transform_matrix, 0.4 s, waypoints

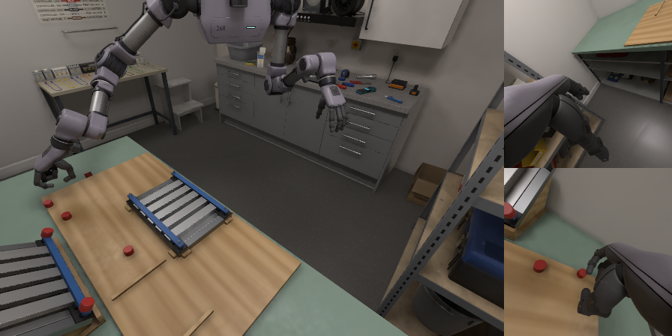R 324 -710 86, 0 0 -100, 26 -97 0, 15, tips 16 25 108, 23 67 110, 5 43 74, -11 41 66, -27 37 59. L 410 260 214, 0 0 -100, -100 0 0, 96, tips 15 12 123, 26 -105 124, 5 -106 125, -16 -106 122, -40 -102 103. Base. Camera 1136 -313 634, -75 28 -60, 33 94 2
right matrix: 0.966 0.259 0.002 0.324 0.259 -0.966 -0.004 -0.710 0.001 0.005 -1.000 0.086; gripper: 0.015; thumb: 0.016 0.025 0.108; index: 0.023 0.067 0.110; middle: 0.005 0.043 0.074; ring: -0.011 0.041 0.066; little: -0.027 0.037 0.059
left matrix: 0.000 -1.000 0.001 0.410 -1.000 0.000 -0.002 0.260 0.002 -0.001 -1.000 0.214; gripper: 0.096; thumb: 0.015 0.012 0.123; index: 0.026 -0.105 0.124; middle: 0.005 -0.106 0.125; ring: -0.016 -0.106 0.122; little: -0.040 -0.102 0.103
base: 0.000 0.000 0.000

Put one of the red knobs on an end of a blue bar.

right matrix: 0.966 0.259 0.005 0.324 0.259 -0.966 -0.003 -0.710 0.004 0.004 -1.000 0.086; index: 0.023 0.068 0.110; middle: 0.005 0.044 0.073; ring: -0.012 0.041 0.065
left matrix: 0.000 -1.000 0.000 0.410 -1.000 0.000 0.000 0.260 0.000 0.000 -1.000 0.214
base: -0.105 -0.074 0.152
